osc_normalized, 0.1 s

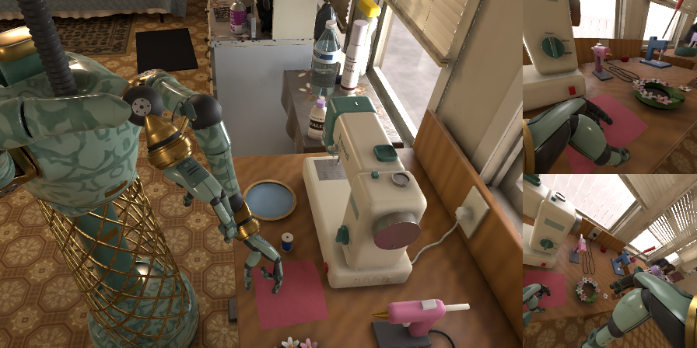R 455 -12 314, 0 0 -100, 100 0 0, 81, tips 13 -10 103, 18 89 104, 3 90 105. L 502 75 29, 33 -61 -72, -82 -56 10, 29, tips 13 -11 105, 13 -67 105, 5 -37 63. Camera 767 -274 808, -44 56 -70, 77 64 2

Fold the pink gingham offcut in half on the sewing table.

[0.002, 0.001, -0.001, 0.000, 0.000, 0.000, -1.00, 0.000, 0.000, 0.000, 0.000, 0.000, 0.000, 0.000, 0.000, 0.000, -0.001, -0.003, -0.031, 0.000, 0.000, 0.000, 0.29, 0.000, 0.000, 0.000, 0.000, 0.000, 0.000, 0.000, 0.000, 0.000]
